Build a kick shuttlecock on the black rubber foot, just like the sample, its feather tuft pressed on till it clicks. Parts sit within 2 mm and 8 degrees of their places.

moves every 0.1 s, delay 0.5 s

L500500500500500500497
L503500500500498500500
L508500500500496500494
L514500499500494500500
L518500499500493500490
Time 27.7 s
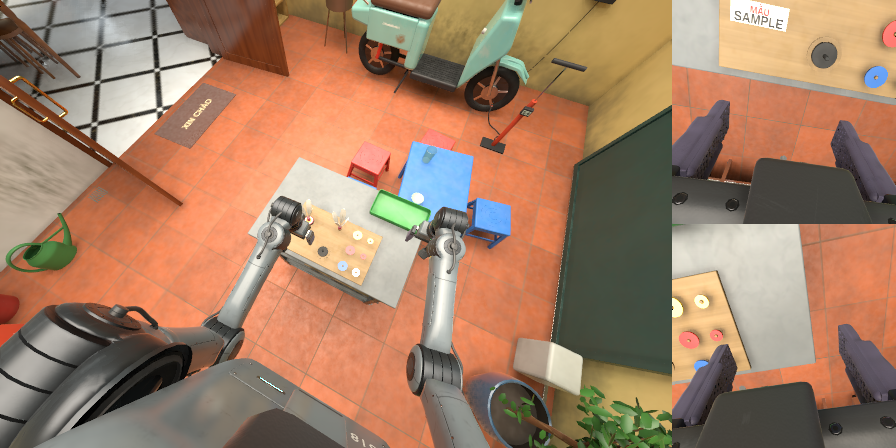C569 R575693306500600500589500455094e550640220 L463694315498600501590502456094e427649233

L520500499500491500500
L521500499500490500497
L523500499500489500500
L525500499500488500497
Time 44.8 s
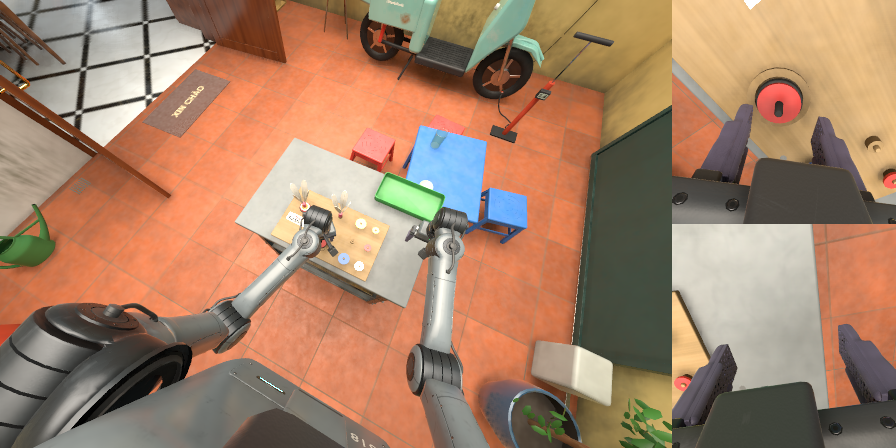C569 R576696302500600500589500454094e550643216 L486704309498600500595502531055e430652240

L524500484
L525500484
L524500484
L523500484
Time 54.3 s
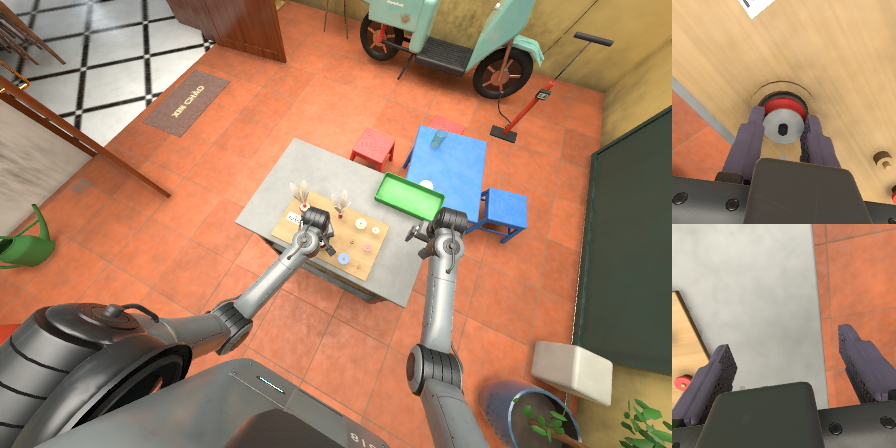C569 R576696302500600500589500454094e550643216 L483710310498600499595502531035e431652239

L500500500500500500515
L500500500500500500512
hold
hold
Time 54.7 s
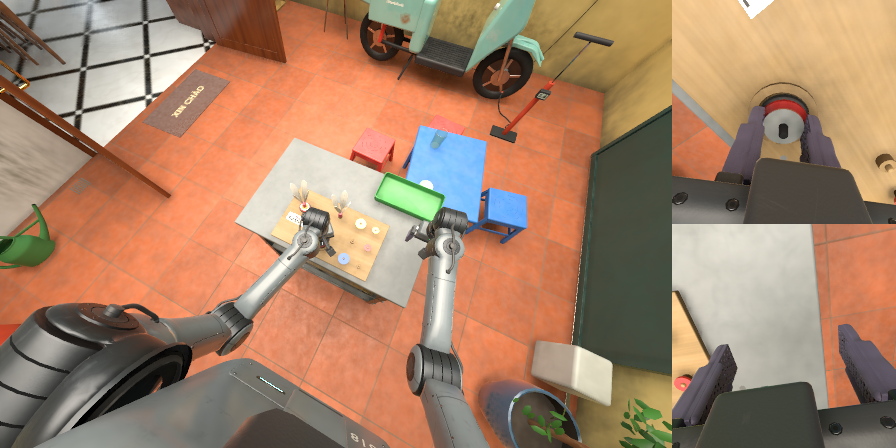C569 R576696302500600500589500454094e550643216 L483711310498600499595502531035e431652239

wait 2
L500498500
L500495500
L499490500
L499486500
L500488500
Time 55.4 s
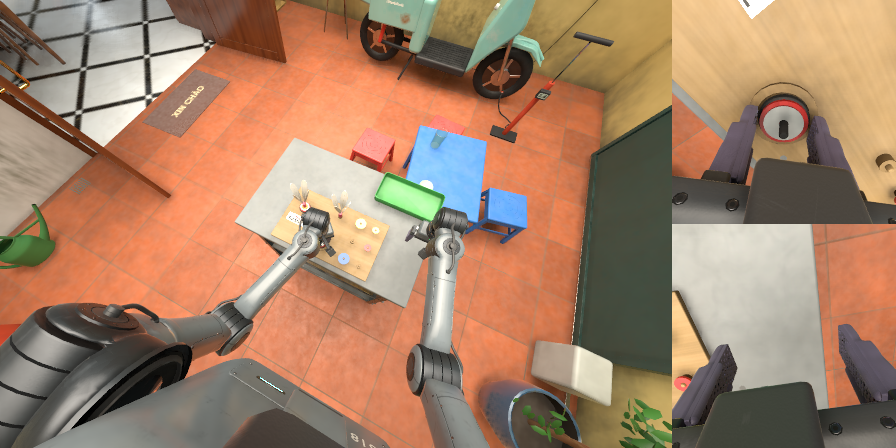C569 R576696302500600500589500454094e550643216 L483711310498600499595502531047e431652239

L501494500
hold
L500500500
hold
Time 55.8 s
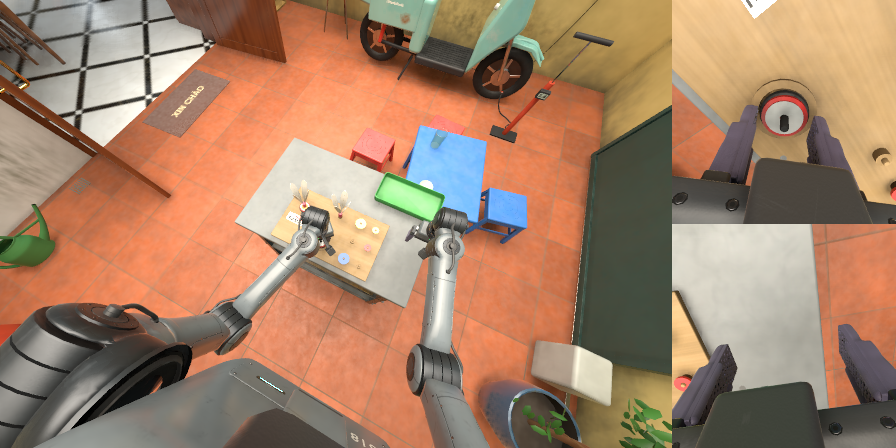C569 R576696302500600500589500454094e550643216 L483707310498600499595502531047e431652239

L502500499
L508498498
L513498497
L516499496
L519499496
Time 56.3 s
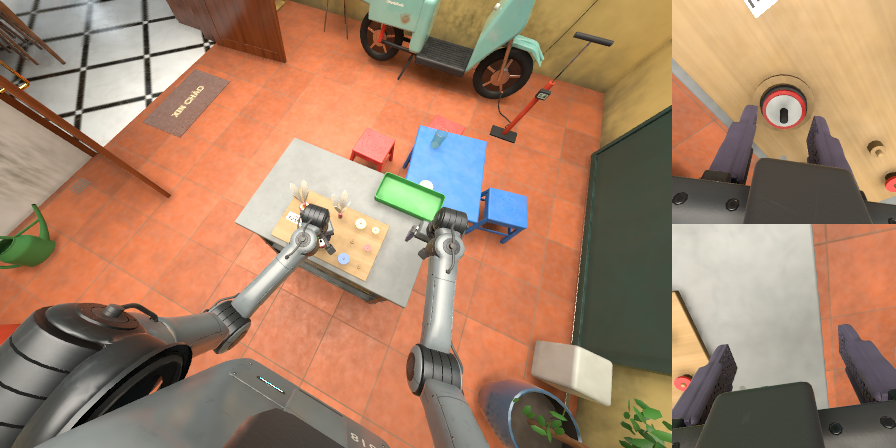C569 R576696302500600500589500454094e550643216 L483705310498600499595502531047e430652240

L522499496
L524499497
L526499497
L527499497
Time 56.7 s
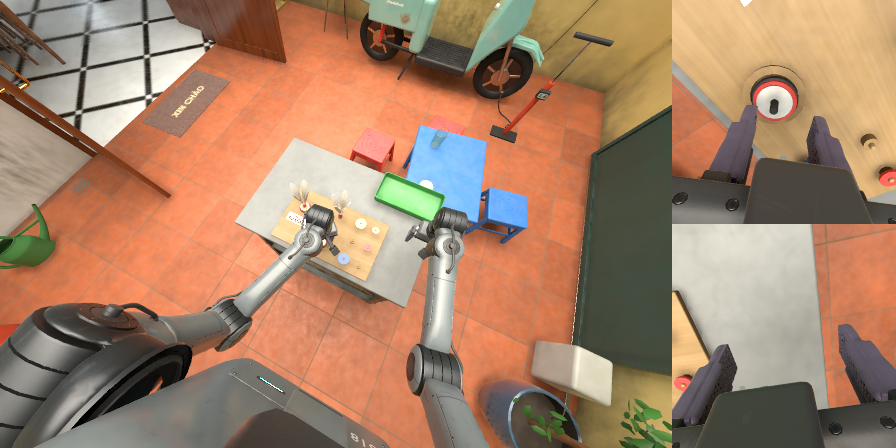C569 R576696302500600500589500454094e550643216 L488704309498600499595502531047e431652241

L527500498
L528500500
L530499504
L530499507
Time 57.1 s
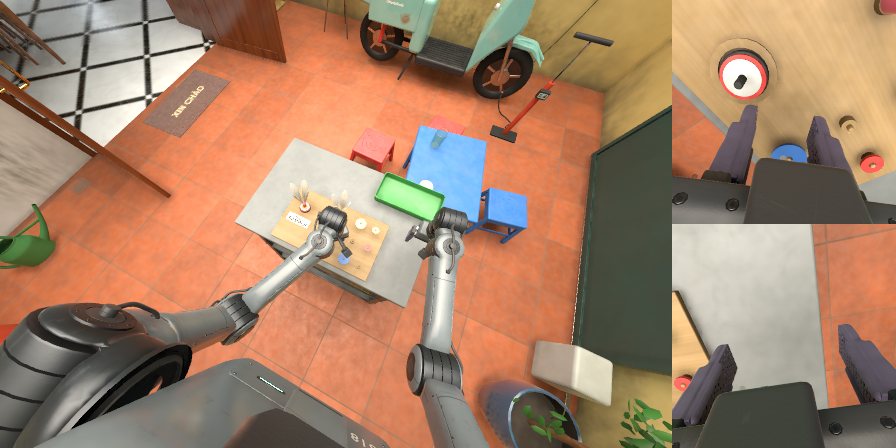C569 R576696302500600500589500454094e550643216 L497704308498600499595502531047e435651244

L529499508
L528500508
L527500509
L526500511
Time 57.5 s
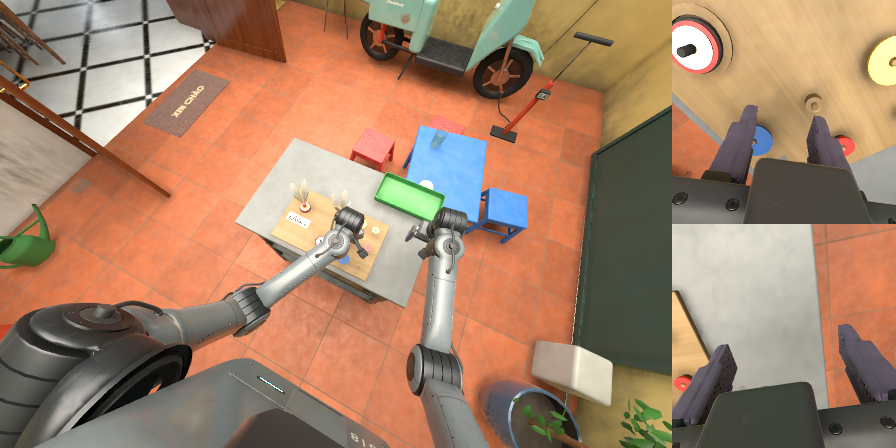C569 R576696302500600500589500454094e550643216 L511704308498600499595502531047e445649250

L524500513
L521501514
L518501516
L515501515501500500503e515487514
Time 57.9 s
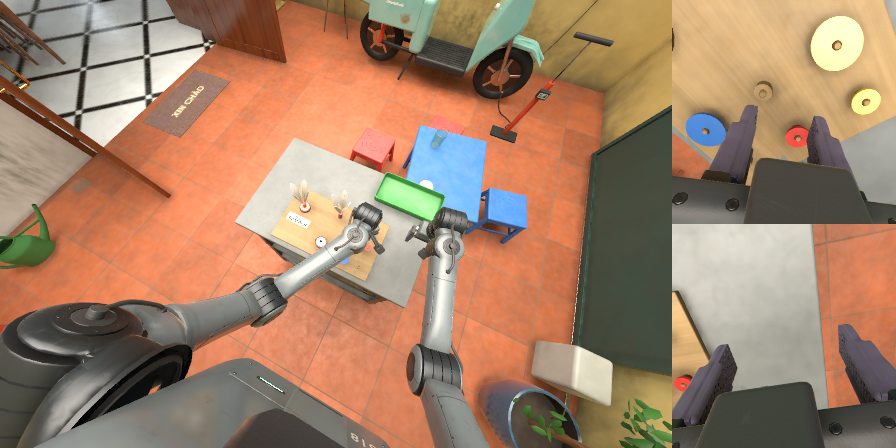C569 R576696302500600500589500454094e550643216 L523704311498600499595502531047e453646254

L513503514
L509506511
L505509506
L502509501500500499503
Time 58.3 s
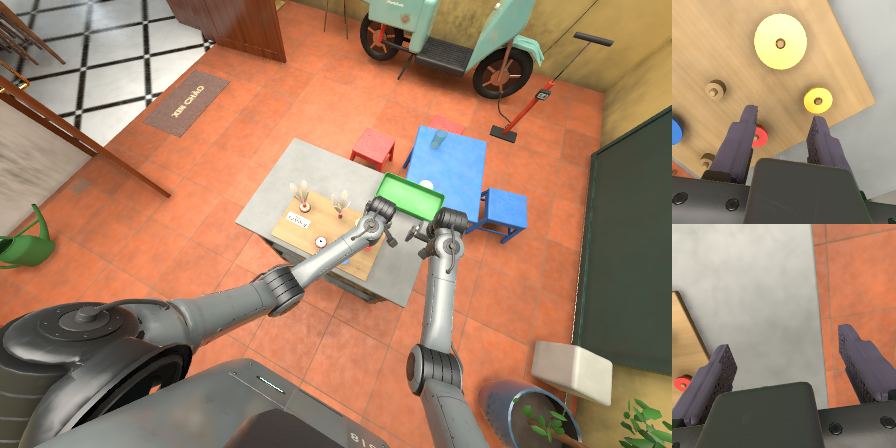C569 R576696302500600500589500454094e550643216 L534704318498600499595502531047e467639261

L500505499500500500503
L499501500500500500503
L500499501500500500503
L500500500500500500496
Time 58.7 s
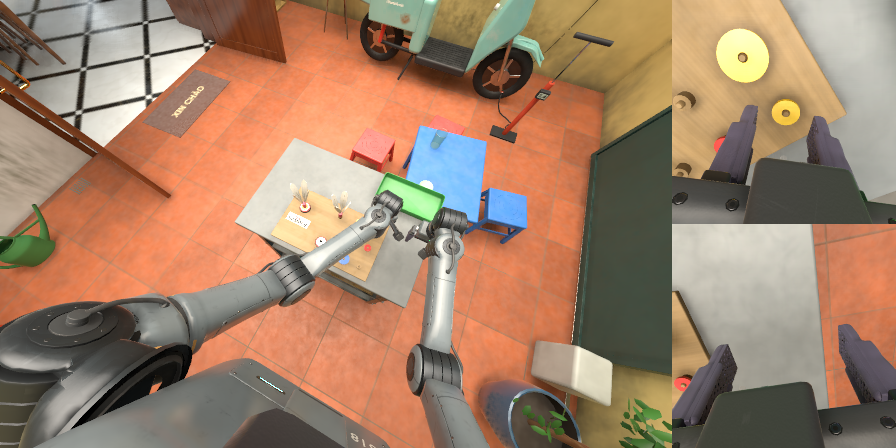C569 R576696302500600500589500454094e550643216 L538707322498600500595502531047e472634265

hold
L500500500
L500500500500500500506
hold
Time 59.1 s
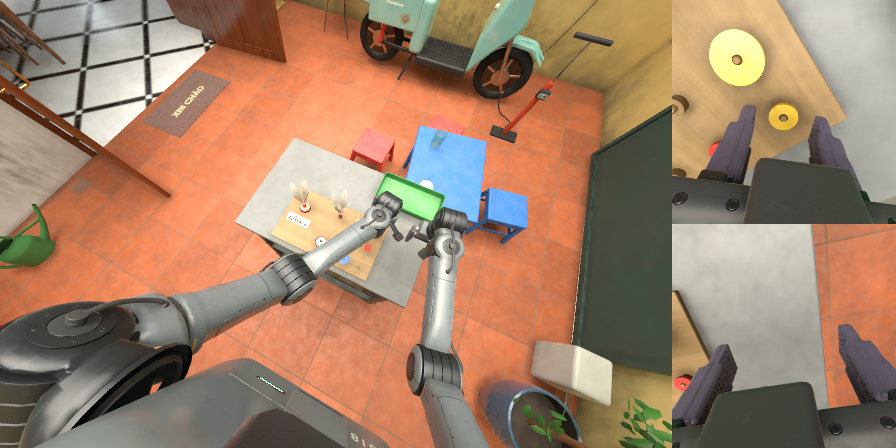C569 R576696302500600500589500454094e550643216 L538708322498600499595502531050e472634265

hold
L500503500
L499505501500500500497
L500506501
L500507501500500500495
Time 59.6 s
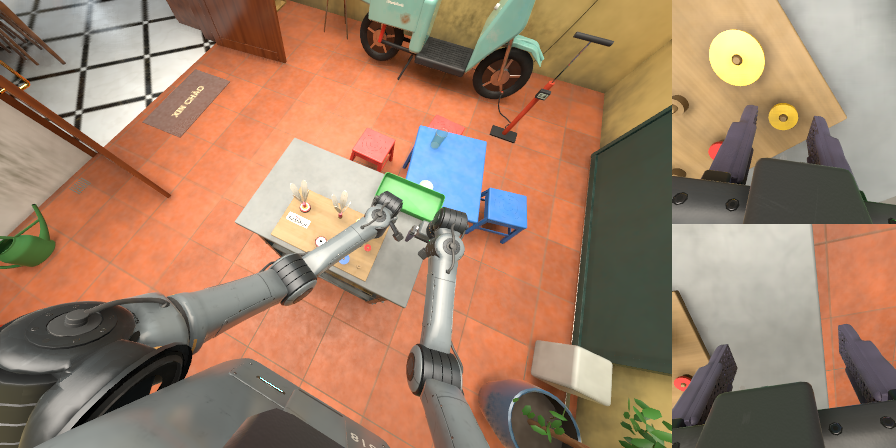C569 R576696302500600500589500454094e550643216 L538708322498600499595502531046e472634265

L500506500
L500505500
hold
L500501500
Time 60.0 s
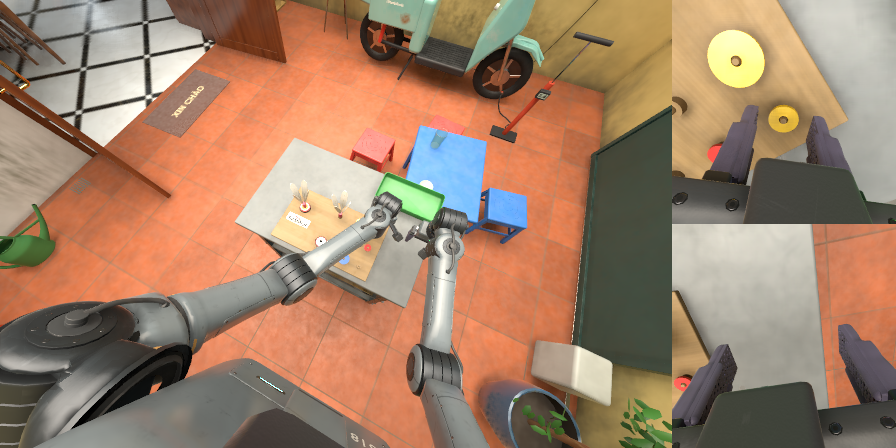C569 R576696302500600500589500454094e550643216 L538709322498600499595502531046e472634266

L500500500500500500495
hold
L500500500500500500495
hold
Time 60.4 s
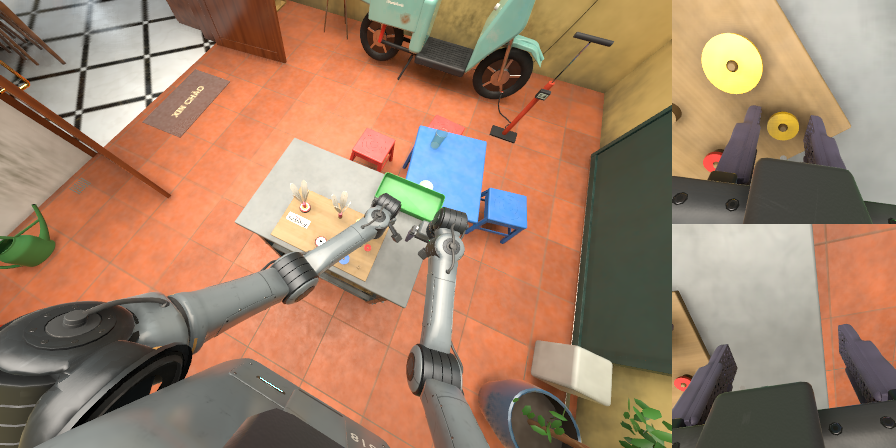C569 R576696302500600500589500454094e550643216 L538712322498600499595502531041e473633266

L500500500500500500495
hold
L500500500500500500495
hold
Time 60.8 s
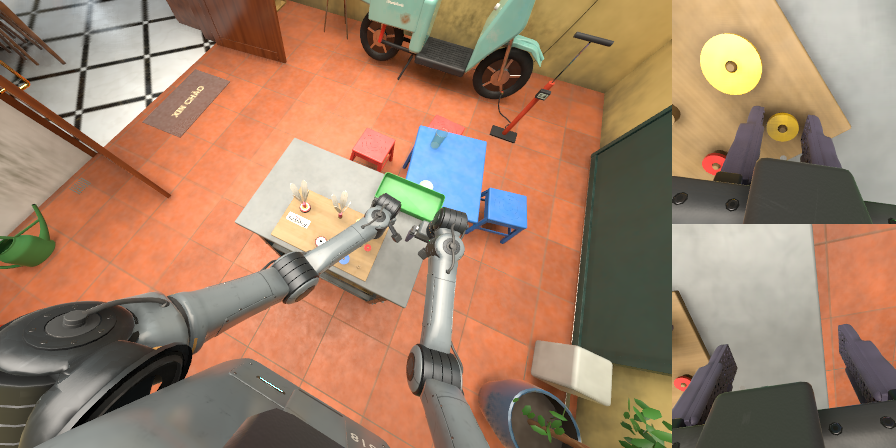C569 R576696302500600500589500454094e550643216 L538712322498600499595502531036e473633266

hold
hold
L500499500
L500497500
